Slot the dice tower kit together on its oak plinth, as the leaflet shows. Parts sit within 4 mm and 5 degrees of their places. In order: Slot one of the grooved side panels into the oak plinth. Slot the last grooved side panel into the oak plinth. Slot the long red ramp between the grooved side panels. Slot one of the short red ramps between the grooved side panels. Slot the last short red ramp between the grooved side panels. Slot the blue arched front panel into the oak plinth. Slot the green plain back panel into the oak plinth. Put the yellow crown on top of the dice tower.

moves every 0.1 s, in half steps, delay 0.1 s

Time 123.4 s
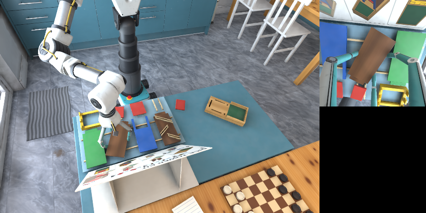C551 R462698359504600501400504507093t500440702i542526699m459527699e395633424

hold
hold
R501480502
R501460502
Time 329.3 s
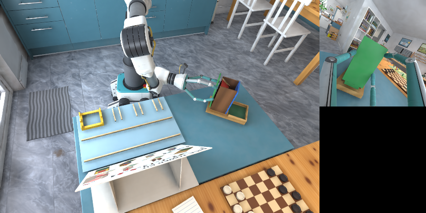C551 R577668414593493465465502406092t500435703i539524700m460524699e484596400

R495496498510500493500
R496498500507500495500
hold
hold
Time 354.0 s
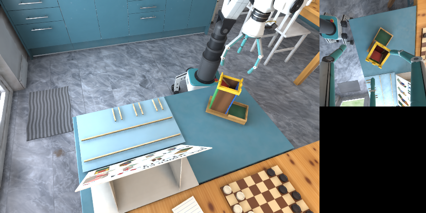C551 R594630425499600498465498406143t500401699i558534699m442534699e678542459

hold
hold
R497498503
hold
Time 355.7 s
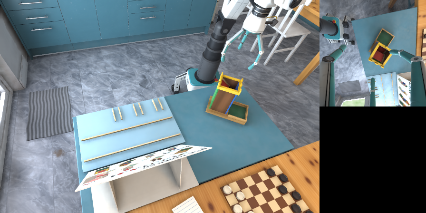C551 R595629426499600499465499406143t500401699i558534699m442534699e678542459

hold
hold
hold
hold
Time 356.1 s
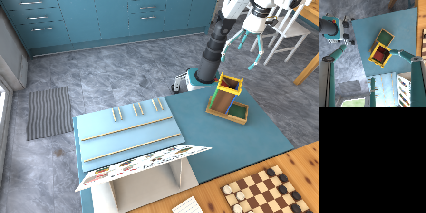C551 R595629426499600499465499406143t500401699i558534699m442534699e678542459

done
